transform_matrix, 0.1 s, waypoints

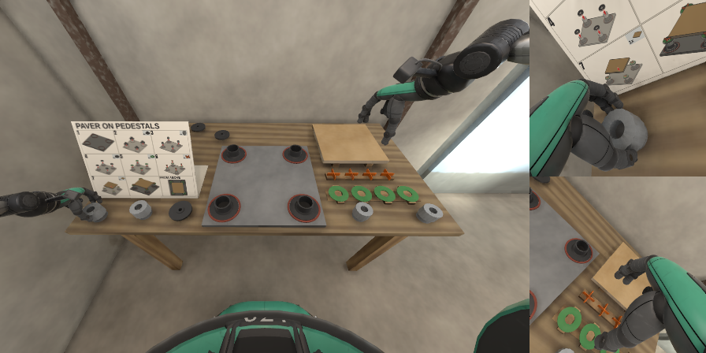R 512 -290 324, 0 0 -100, 98 18 0, 84, tips 15 -3 125, 24 96 126, 6 97 125, -10 40 66, -21 40 59. L 444 624 30, 0 0 -100, -96 -28 0, 57, tips 15 -9 125, 24 -84 126, 6 -78 126, -10 -40 66, -22 -39 60. Base. Head 0 45. Camera 107 0 589, 66 0 -75, 0 -100 0
right matrix: -0.178 0.984 0.001 0.512 0.984 0.178 0.001 -0.290 0.000 0.001 -1.000 0.324; gripper: 0.084; thumb: 0.015 -0.003 0.125; index: 0.024 0.096 0.126; middle: 0.006 0.097 0.125; ring: -0.010 0.040 0.066; little: -0.021 0.040 0.059
left matrix: 0.285 -0.959 -0.004 0.444 -0.959 -0.285 -0.002 0.624 0.001 0.004 -1.000 0.030; gripper: 0.057; thumb: 0.015 -0.009 0.125; index: 0.024 -0.084 0.126; middle: 0.006 -0.078 0.126; ring: -0.010 -0.040 0.066; little: -0.022 -0.039 0.060
base: 0.000 0.000 0.000
head: -0.001 0.785

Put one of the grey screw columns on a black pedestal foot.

right matrix: -0.190 0.982 0.000 0.512 0.982 0.190 0.004 -0.290 0.004 0.001 -1.000 0.324; thumb: 0.015 -0.003 0.124; index: 0.024 0.097 0.126; ring: -0.010 0.040 0.065
left matrix: 0.283 -0.959 -0.004 0.444 -0.959 -0.283 -0.003 0.624 0.002 0.004 -1.000 0.030; thumb: 0.015 -0.007 0.125; index: 0.024 -0.080 0.126; middle: 0.007 -0.078 0.126; little: -0.021 -0.039 0.060
head: 0.006 0.786
